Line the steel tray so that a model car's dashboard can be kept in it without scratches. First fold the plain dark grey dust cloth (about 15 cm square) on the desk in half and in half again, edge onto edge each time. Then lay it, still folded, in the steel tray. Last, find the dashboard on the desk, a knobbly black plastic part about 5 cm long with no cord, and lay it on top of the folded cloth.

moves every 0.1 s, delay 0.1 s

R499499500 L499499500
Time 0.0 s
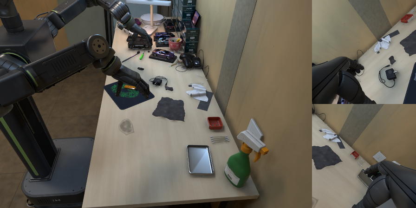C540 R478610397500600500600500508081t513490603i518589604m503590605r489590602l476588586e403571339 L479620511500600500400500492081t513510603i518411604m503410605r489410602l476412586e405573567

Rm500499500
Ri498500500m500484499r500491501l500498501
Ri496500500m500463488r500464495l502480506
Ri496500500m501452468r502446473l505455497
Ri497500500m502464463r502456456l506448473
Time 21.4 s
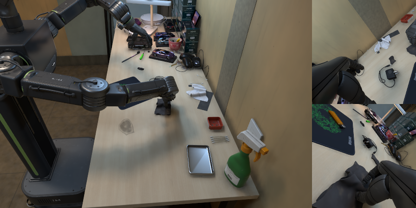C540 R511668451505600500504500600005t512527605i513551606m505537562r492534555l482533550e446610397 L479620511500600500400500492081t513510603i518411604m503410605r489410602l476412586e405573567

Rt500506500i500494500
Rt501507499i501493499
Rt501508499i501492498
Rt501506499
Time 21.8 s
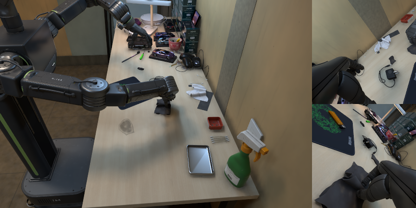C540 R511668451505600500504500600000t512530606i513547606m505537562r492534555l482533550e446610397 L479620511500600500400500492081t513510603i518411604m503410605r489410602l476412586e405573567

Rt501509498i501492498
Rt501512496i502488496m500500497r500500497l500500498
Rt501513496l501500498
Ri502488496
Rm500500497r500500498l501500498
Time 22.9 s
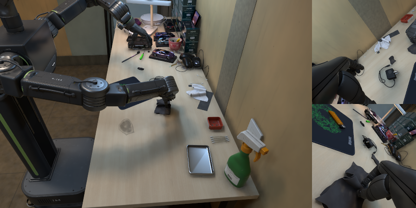C540 R511668451505600500504500600000t512531606i513546606m505537555r492534550l482533545e446610397 L479620511500600500400500492081t513510603i518411604m503410605r489410602l476412586e406573567

R498491499
R498484499r499501499l500501499
R499476500
R499470500
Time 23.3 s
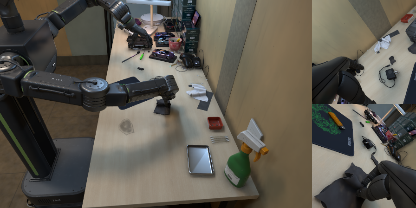C540 R511666451505600500504500600000t512531606i513546606m505538554r492535549l482534544e446609395 L479620511500600500400500492081t513510603i518411604m503410605r489410602l476412586e405573567

R499466500e501480497
R499464499
R498469499
R498477499
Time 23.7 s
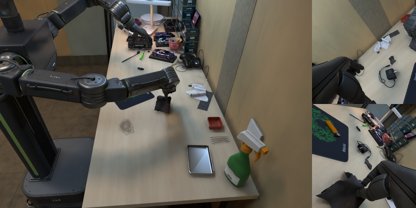C540 R512656452505600500504500600000t512531606i513546606m505538554r491535548l482535544e446603393 L479620511500600500400500492081t513510603i518411604m503410605r489410602l476412586e405573567

R498486499
hold
hold
hold
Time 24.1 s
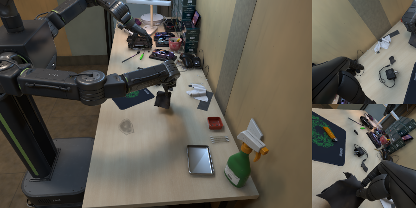C540 R511650451505600500504500600000t512531606i513546606m505538554r491535548l482535544e446600392 L479620511500600500400500492081t513510603i518411604m503410605r489410602l476412586e405573567

hold
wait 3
R499499499504501499500
R499500498509502499500
R498501497517504498500
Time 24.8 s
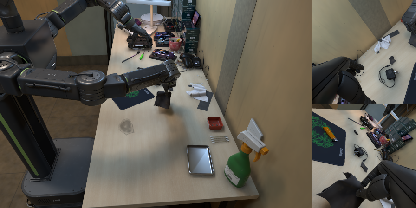C540 R511650451505600501504499600000t512531606i513546606m505538554r491535548l482535544e446600392 L479620511500600500400500492081t513510603i518411604m503410605r489410602l476412586e405573567

R498502496524505498500
R498502495529506497500
R498502494532506497500
R498502494532506497500
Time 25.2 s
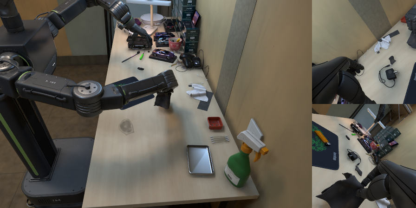C540 R511650451507597523508477597000t512531605i513547606m505538554r491535548l482535544e444607384 L479620511500600500400500492081t513510603i518411604m503410605r489410602l476412586e405573567

R498503494532507497500
R498505494531507498500
R497507493528506498500
R496512489521504498500e484539501
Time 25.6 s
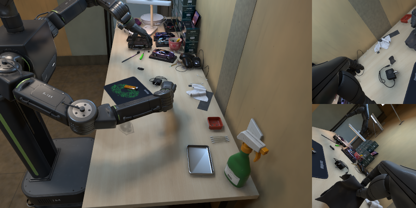C540 R511651451512583554514444582000t512532605i513547606m505538554r491535548l482535544e438621376 L479620511500600500400500492081t513510603i518411604m503410605r489410602l476412586e405573567

R495515484513503499500e486530501
R493515478
R492513473
R491511469e489511489
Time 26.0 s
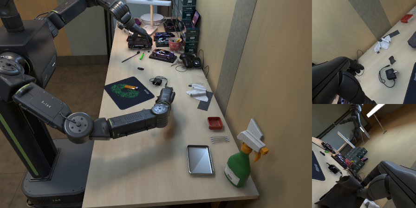C540 R510654447516571568516430569000t512532605i513547606m505538554r491535548l482535544e433631375 L479620511500600500400500492081t513510603i518411604m503410605r489410602l476412586e405572567

R491511468
R492511470496500501500
R492512473493500501500
R493512476488500503500
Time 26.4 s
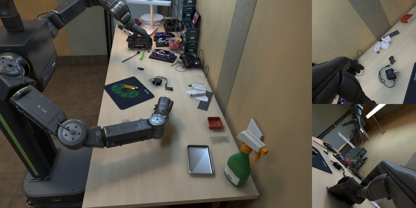C540 R508658436516571568517430569000t511532605i513547606m505538554r491535548l482535544e429634371 L479620511500600500400500492081t513510603i518411604m503410605r489410602l476412586e405573567

R493513480485500504500
R495513484482500505500
R496512487481499505500
R497510491483499504500
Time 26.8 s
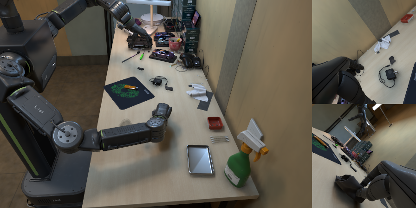C540 R506663429513581557519442579000t512532605i513547606m505538554r491535548l482535544e428631366 L479620511500600500400500492081t513510603i518411604m503410605r489410602l476412586e405573567

R498507493487500503500
R498504496492500502500
R498501498
R498500499498500500500
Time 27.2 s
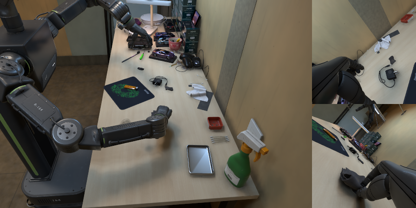C540 R505666426510590543521456587000t512531605i513547606m505538554r491535548l482535544e429628365 L479620511500600500400500492081t513510603i518411604m503410605r489410602l476412586e405573567

hold
R499500500
hold
hold
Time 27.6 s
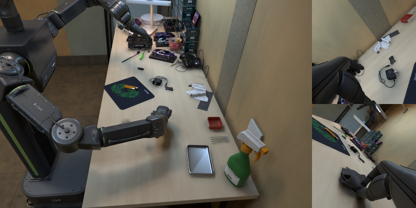C540 R505667426510591541521458588000t512531605i513547606m505538554r491535548l482535544e429627364 L479620511500600500400500492081t513510603i518411604m503410605r489410602l476412586e405573567

hold
R499500502
hold
hold
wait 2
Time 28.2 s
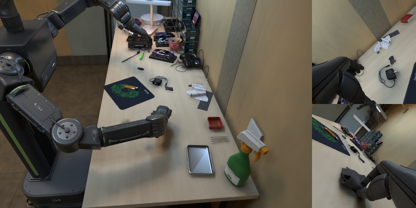C540 R505667426510591541521458588000t512531605i513547606m505538554r491535548l482535544e429628365 L479620511500600500400500492081t513510603i518411604m503410605r489410602l476412586e405573567

R499499500t502510497i502490497
R499498500t501501499i500499499m500499503r500500502l501499502
R499497501t501492499i499508499m500499507r500499503l501498504
R499495501t501489499i499512499r500498507l500499504
R499492501t501488499i499513499m500500505r500499505
R499488501t500493500i500507500r500500504l500500501
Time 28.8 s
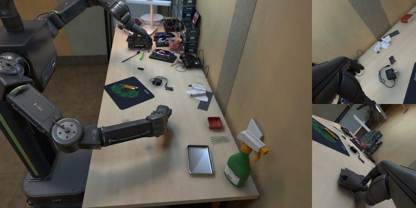C540 R505666426509591541521458588009t513524605i513555605m505537561r491534553l482533548e429627364 L479620511500600500400500492081t513510603i518411604m503410605r489410602l476412586e405573567

R500481502498500501500t500498500i500502500l500500501
R500475503494500502500l500500501e508480498
R500472505486500503500l500500501
R500471505480500505500
